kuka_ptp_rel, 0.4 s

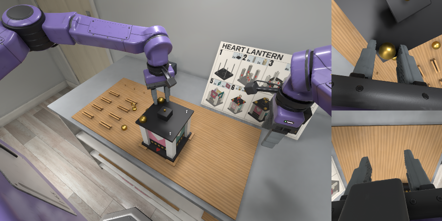R joints 115 58 60 90 73 99 -103, 543 -348 191, 0 0 -100, -98 -18 0, 56. L joints 104 15 73 81 77 95 -97, 526 12 174, 0 0 -100, -75 66 0, 36. Torso joints 782. Base. Camera 173 -265 580, 55 41 -73, 55 -83 -5

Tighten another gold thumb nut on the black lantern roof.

L: PTP_REL {A1 -1.39, A2 0.49, A3 1.93, A4 0.44, A5 -2.73, A6 1.58, A7 44.99}
